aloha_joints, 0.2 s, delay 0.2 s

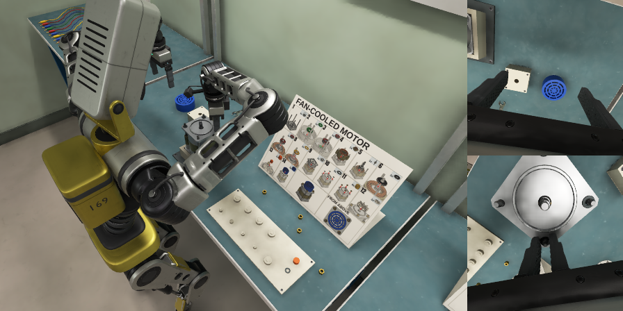R joints 117 9 -105 97 -64 77 -65, 376 30 172, 0 0 -100, 55 84 0, 15. L joints 126 75 -105 115 108 -104 41, 352 334 226, 0 -1 -100, 0 100 -1, 110. Torso joints 429. Base. Camera -79 -614 863, 43 53 -73, 77 -64 0
[2.206, 1.304, -1.826, 2.011, 1.879, -1.819, 0.724, 1.00, 2.044, 0.149, -1.833, 1.687, -1.118, 1.351, -1.139, 0.13, 0.429, 0.000, 0.000, 0.000]

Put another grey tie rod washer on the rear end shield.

[2.206, 1.304, -1.826, 2.011, 1.879, -1.819, 0.724, 1.00, 2.044, 0.148, -1.834, 1.687, -1.120, 1.350, -1.137, 0.26, 0.430, 0.000, 0.000, 0.000]
